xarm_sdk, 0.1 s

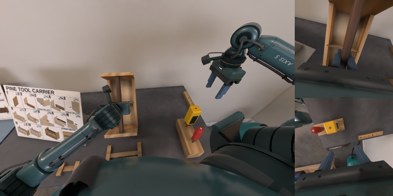R 288 -445 297, 0 0 -100, 94 -33 0, 65. L 478 -66 200, 75 -27 -61, -35 -94 0, 17. Base. Head -26 45. Camera 103 -36 592, 64 -31 -70, -44 -90 0
right.set_servo_cartesian([288.0, -444.8, 297.1, -179.8, 0.0, 70.6])
right.set_gripper_position(501)
left.set_servo_cartesian([477.7, -66.1, 200.3, -179.6, -52.7, -20.7])
left.set_gripper_position(135)
base.move(0.0, 0.0, 0.0)
head.move(-25.8, 44.8)

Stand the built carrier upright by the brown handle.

right.set_servo_cartesian([287.7, -444.7, 297.3, -179.9, 0.0, 70.6])
left.set_servo_cartesian([480.5, -67.2, 199.0, -179.7, -48.1, -20.5])
left.set_gripper_position(0)
head.move(-25.7, 44.8)
